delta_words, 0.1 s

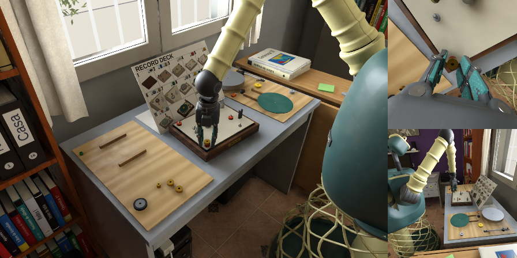R 43 650 783, 0 100 0, 99 0 -14, 32. Base. Camera 734, -1 61 79, 100 1 0

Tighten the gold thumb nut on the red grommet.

R right 0 ccw 24 B500500500
